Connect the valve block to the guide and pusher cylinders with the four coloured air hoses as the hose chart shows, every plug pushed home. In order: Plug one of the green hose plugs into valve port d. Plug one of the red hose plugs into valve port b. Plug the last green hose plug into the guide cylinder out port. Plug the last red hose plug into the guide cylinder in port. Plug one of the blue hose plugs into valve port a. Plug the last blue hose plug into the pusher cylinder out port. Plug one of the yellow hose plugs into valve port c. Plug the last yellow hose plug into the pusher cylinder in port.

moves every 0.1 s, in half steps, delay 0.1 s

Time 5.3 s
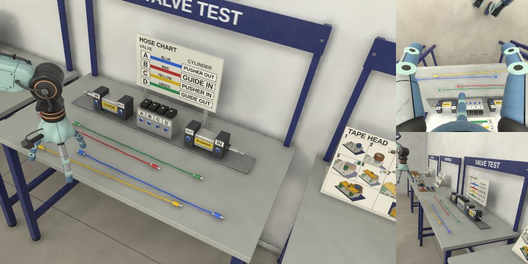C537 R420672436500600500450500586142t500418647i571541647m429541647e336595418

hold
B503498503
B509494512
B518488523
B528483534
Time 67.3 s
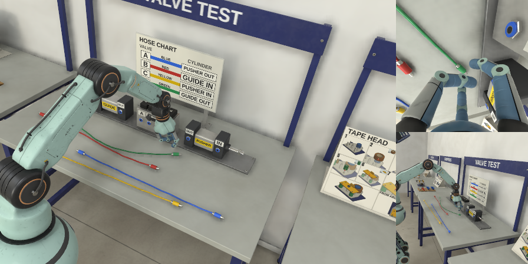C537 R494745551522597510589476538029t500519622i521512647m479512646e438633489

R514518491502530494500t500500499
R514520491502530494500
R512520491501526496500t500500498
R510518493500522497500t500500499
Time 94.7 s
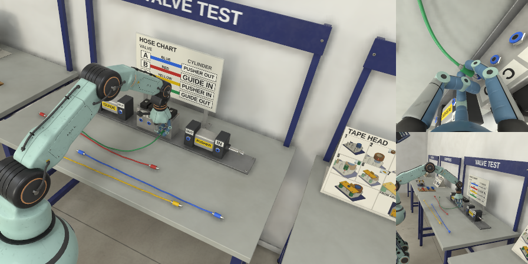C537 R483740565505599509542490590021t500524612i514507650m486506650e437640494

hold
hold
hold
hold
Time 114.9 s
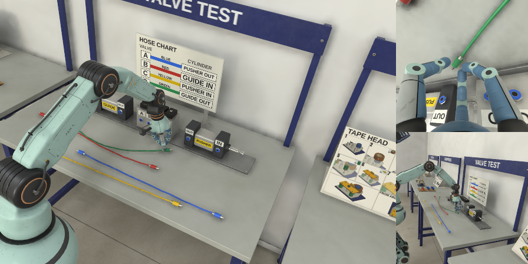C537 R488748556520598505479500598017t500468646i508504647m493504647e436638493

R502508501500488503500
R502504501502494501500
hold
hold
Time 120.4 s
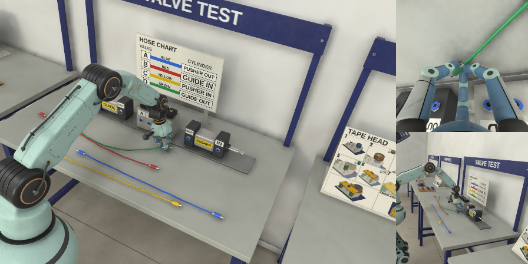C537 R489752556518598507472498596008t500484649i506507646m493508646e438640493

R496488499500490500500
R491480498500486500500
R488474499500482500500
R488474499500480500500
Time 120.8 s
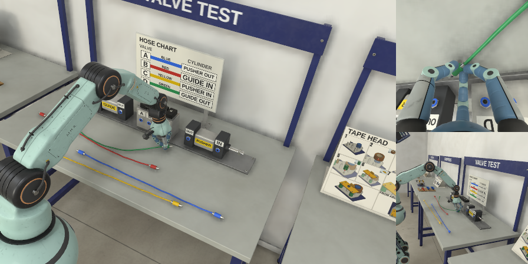C537 R488749556518598509464498593008t500484649i506507646m493508646e437636492

R489474502500478500500
R489476502500476500500
R489482502500476500500
R490488503499476502500
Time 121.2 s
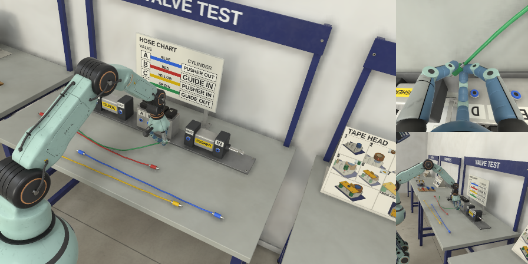C537 R485743556516598512448498586008t500484649i506507646m493508646e435632490

R491492506499476502500
R494494505500476500500
R494496505500476500500
R494496505500476500500
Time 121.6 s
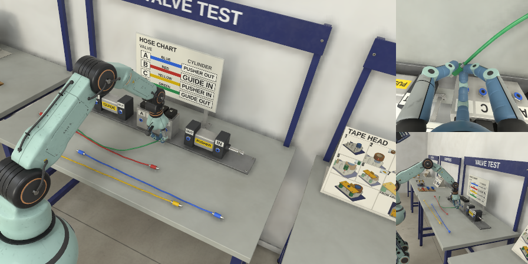C537 R483742557513598514434498575008t500484649i506507646m493508646e435631489

R494496505500476500500
R495498504500476500500
R495498504500478500500
R495498506500478500500
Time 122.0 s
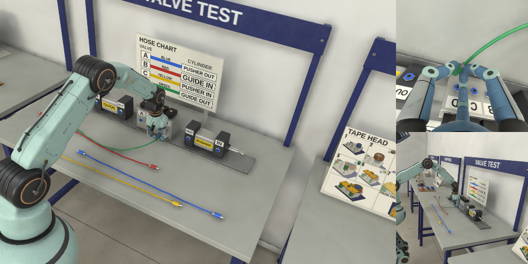C537 R482741558511598516421499561008t500484649i506507646m493508646e435631489

R497498508500476500500
R498500506500476500500
R500500507500476500500
R503500510502476501500
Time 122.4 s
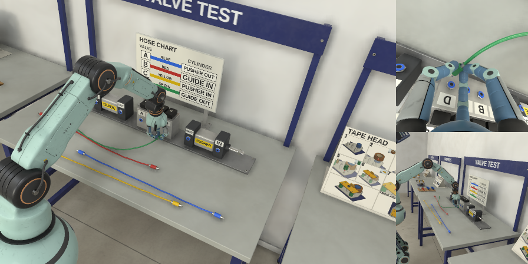C537 R481741560508598518412499548008t500484649i506507646m493508646e435631489

R505500514503476500500
R506500515501480498500
R506500515501484498500
R503500512503488500500
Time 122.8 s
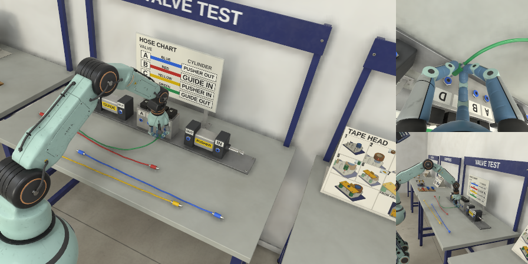C537 R482741562505598520405499533008t500484649i506507646m493508646e436633490

R503500510503492500500
R502500504501494498500
hold
R500500500500500500500
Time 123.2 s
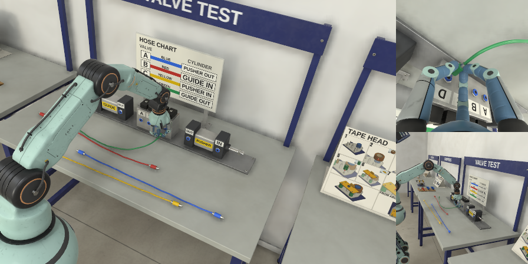C537 R483741564505598521403499525008t500484649i506507646m493508646e437634490

hold
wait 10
R499500502
R500498503
R502498504497498500500
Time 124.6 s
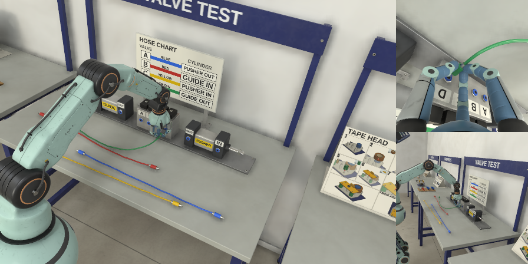C537 R482741565505598521403499526008t500484649i506507646m493508646e437635490

R504500505
R501500506499498502500
R500500503
R502498501
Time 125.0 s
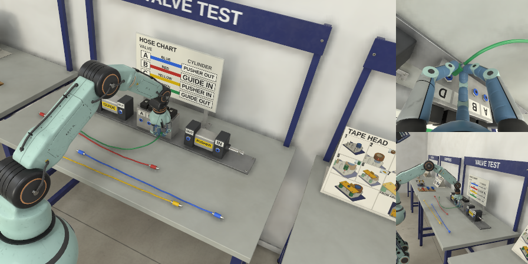C537 R483741566504598520403499525008t500484649i506507646m493508646e437636491

hold
hold
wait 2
R502502501
R500502503
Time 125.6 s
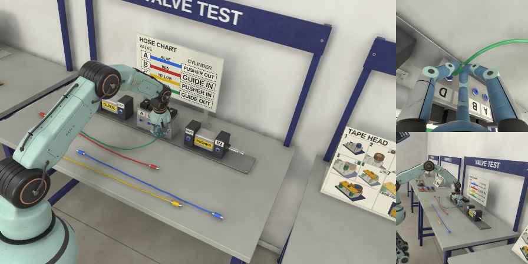C537 R483741566504598520403499524008t500484649i506507646m493508646e438636491

R500500503
R502498504
R502500504
R502500507
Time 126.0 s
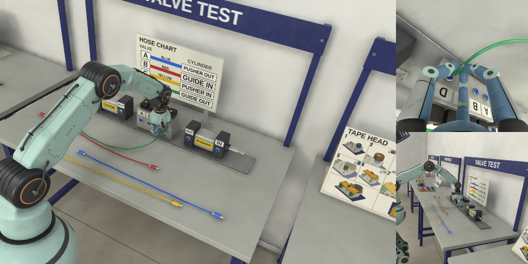C537 R483741566503598520403498525008t500484649i506507646m493508646e438637492

R504500508
R504498508
R504500511
R504500511
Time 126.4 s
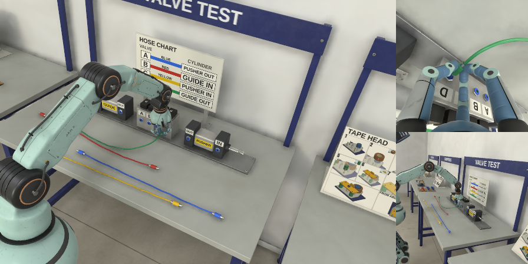C537 R483741566503598520403498525008t500484649i507507646m494508646e438638492

hold
R504500511
hold
hold
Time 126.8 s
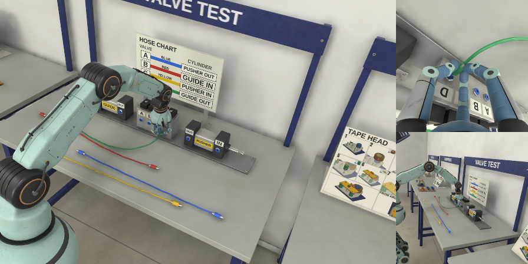C537 R483741567503598519403498525008t500484649i508507646m494508646e438638492

hold
R503500510
R501500508
R500500507
R499500504
hold
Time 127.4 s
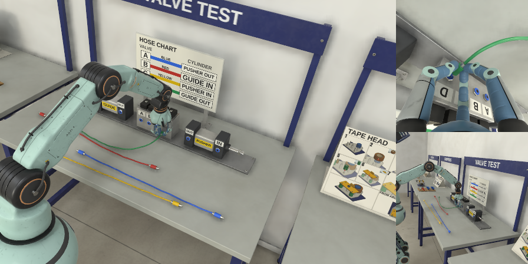C537 R483741567503598519403498525008t500484649i508507646m494508646e438637492

R500500503
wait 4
R502500501
hold
R502500501
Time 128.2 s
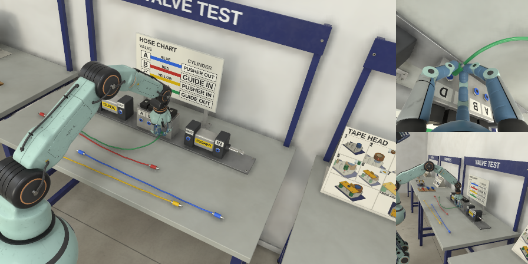C537 R483741566504598520403498525008t500484649i507507646m494508646e438637492

hold
hold
R502500501
hold
hold
R500500500
hold
R500500497
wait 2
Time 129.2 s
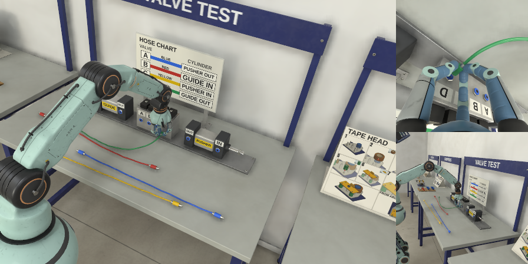C537 R483741566504598520403499524008t500484649i507507646m493507646e438636491

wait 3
R499500502
R500500503
R500500503
R500500503
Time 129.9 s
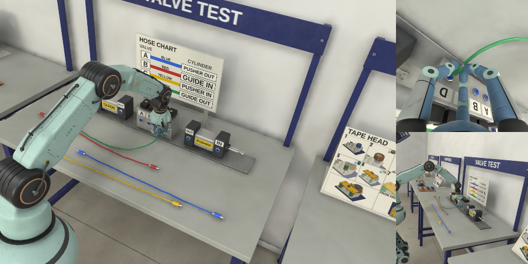C537 R483741566504598520403498525008t500484649i507507646m493507646e438637492

R502500504
hold
hold
R500500503
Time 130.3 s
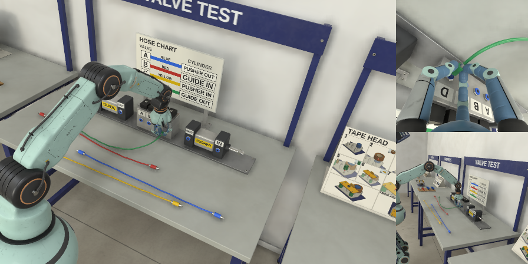C537 R484741567504598520403499525007t500484649i506507646m493507646e438637492

hold
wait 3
R500500503
R502500504
R505500504
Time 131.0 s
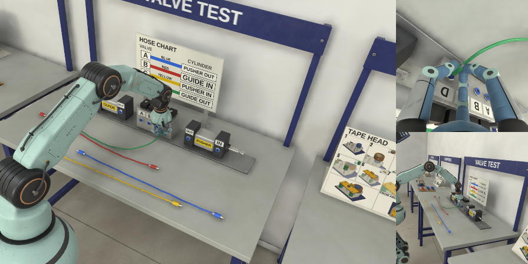C537 R484741567504598520403499525007t500484649i506507646m493507646e438638492

R504500505
R504498505
R502498507
R502500507
